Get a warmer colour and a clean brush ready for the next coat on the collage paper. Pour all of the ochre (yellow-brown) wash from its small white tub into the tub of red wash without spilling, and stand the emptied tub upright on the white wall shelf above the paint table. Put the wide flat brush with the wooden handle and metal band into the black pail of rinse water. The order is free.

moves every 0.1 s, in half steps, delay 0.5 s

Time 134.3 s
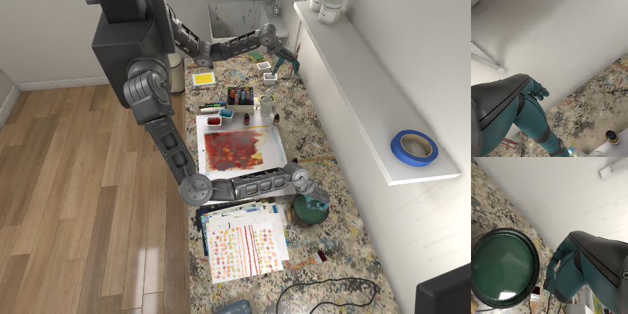C556 R581738346502592461600500505000t517541606i519553608m507544568r490541560e471675336 L565707523501600499400500493096t515512623i521394624m504394625r487393622e460694541

R483500486500502500500 B505500505
R489502493 B503500503
R496500499
hold
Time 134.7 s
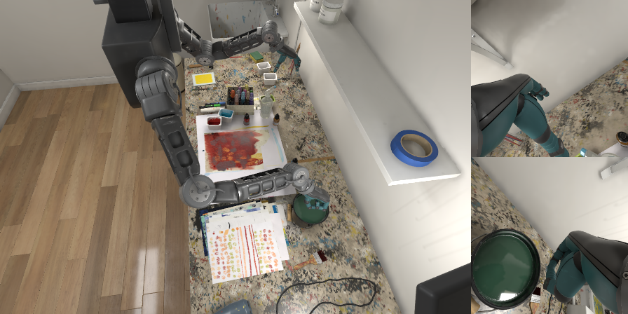C556 R582738346502592461600500505000t517541606i519553608m507544568r490541560e474670332 L568707528501600499401501489096t515512623i521394624m504394625r487393622e462694543

hold
hold
hold
R498500491502504499500i501499499
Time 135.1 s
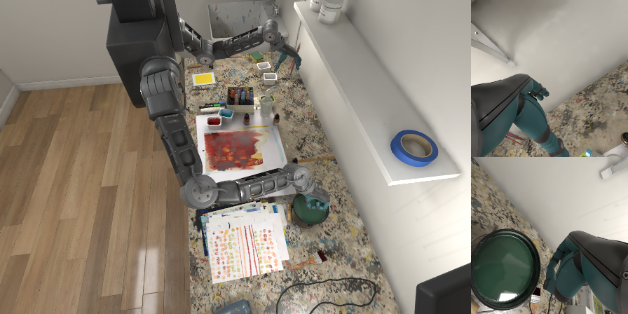C556 R582738346502592461600500505000t517541606i519553608m507544568r490541560e475669331 L569707530501600499401500488096t515512623i521394624m504394625r487393622e463694544

R494498482507508496500t500497500i500503499m500500502r500500502
R489498469512516493500t500490500i499511500r500499504
R485496460517520490500t499484500i498516500m500500506r500499505
R481498450519524488500t500485502i498514501r500499504
